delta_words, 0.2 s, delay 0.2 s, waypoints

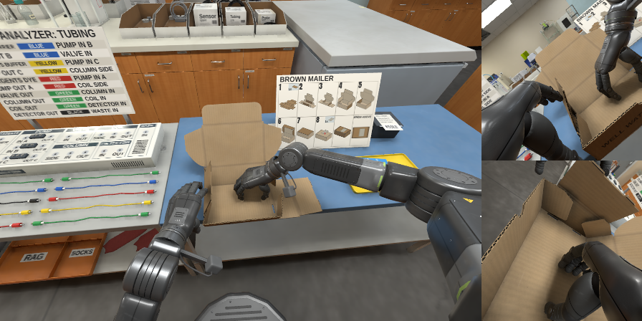R 40 582 365, -1 100 1, -100 -1 5, 59, tips 16 8 124, 21 82 125, 4 82 125, -12 83 122, -27 86 109. L -112 495 272, 7 86 51, -11 52 -85, 96, tips 15 12 123, 21 -97 126, 4 -107 126, -13 -107 121, -28 -104 102. Base. Head -3 46. Camera 1399, 0 74 68, 100 0 0

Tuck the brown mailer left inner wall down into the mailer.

R right 2 down 12 near 2 tipaway 0 close 2t499502500i500501500m501500501r500501500l500500500 L right 1 down 1 away 3 tipaway 0t500499500i501497499m500499499r501501501 B500500500 E499500
